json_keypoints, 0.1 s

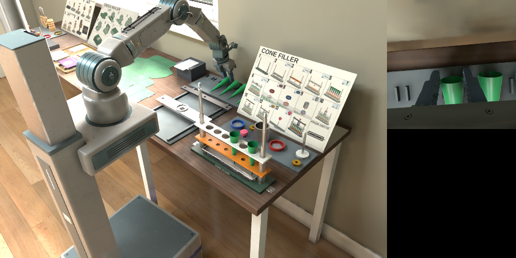R 776 14 35, 32 -4 -95, -11 -99 0, 34. Base. Camera -469 -913 832, 59 57 -58, 66 -75 -7
{"arm": {"points": [737.7, 17.9, 148.7, 779.4, 40.5, 35.2, 773.4, -13.2, 35.1]}, "base": [0.0, 0.0, 0.000]}

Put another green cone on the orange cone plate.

{"arm": {"points": [716.6, 18.4, 168.5, 758.2, 39.4, 55.0, 752.5, -11.1, 55.0]}}
